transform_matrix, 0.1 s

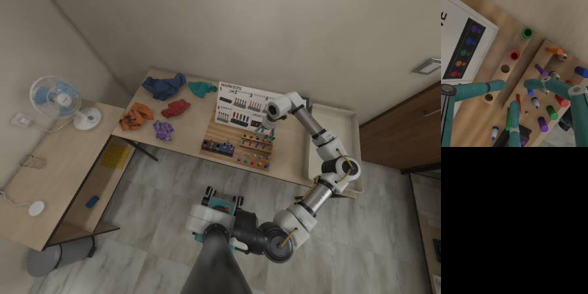R 583 -117 152, 0 0 -100, -100 -3 0, 33, tips 0 -23 199, 20 11 199, -20 11 199. Base. Camera 116 10 998, 34 11 -93, 29 -96 0
matrix: 0.035 -0.999 -0.001 0.583 -0.999 -0.035 0.005 -0.117 -0.005 0.001 -1.000 0.152; gripper: 0.033; thumb: 0.000 -0.023 0.199; index: 0.020 0.011 0.199; middle: -0.020 0.011 0.199
base: 0.000 0.000 0.000

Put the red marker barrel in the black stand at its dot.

matrix: 0.035 -0.999 0.003 0.606 -0.999 -0.035 0.000 -0.155 0.000 -0.003 -1.000 0.125
